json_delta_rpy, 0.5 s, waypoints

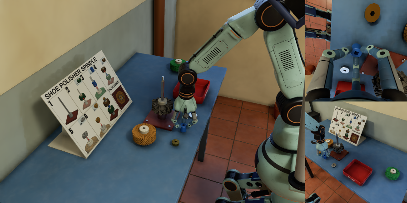R 358 114 44, 0 0 -100, 99 -13 0, 24, tips 0 -20 147, 18 10 146, -17 10 146. Camera 56 994 815, 37 -73 -58, -89 -46 0

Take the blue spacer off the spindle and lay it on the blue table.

{"arm": {"position": {"x": 0.0, "y": 0.0, "z": -8.0}, "rotation": {"roll": 0.1, "pitch": -0.1, "yaw": 0.0}, "grip": 0.24, "thumb": {"thumb_x": 0.0, "thumb_y": -6.1, "thumb_z": 0.3}, "index": {"index_x": 5.2, "index_y": 3.5, "index_z": 0.3}, "middle": {"middle_x": -4.8, "middle_y": 2.6, "middle_z": 0.4}}}
